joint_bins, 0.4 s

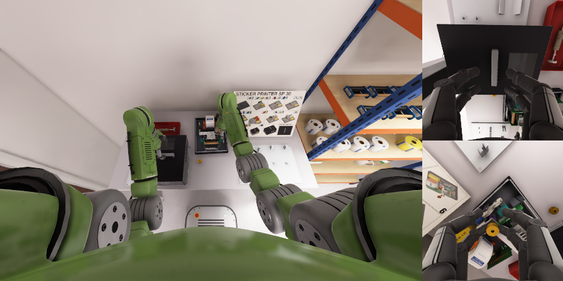R joints -15 18 27 59 133 130 6, 565 -69 114, 0 0 -100, -79 61 0, 32, tips 18 -24 147, 18 24 147, -18 17 148, -18 -18 148. L joints 10 -37 79 72 118 151 -72, 408 253 188, 0 0 -100, 100 0 0, 46, tips 18 31 147, 18 -31 147, -18 -31 146, -18 31 147. Torso joints 848. Base. Head 0 60. Camera 99 1 827, 50 0 -87, 0 -100 0

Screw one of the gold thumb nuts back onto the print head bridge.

126 127 123 138 125 131 187 64 128 128 128 128 128 128 128 128 128 128 128 128 128 128 128 128 128 128 128 94 128 128 128 128 128 128 128 128 128 128 128 128 128 128 128 128 128 128
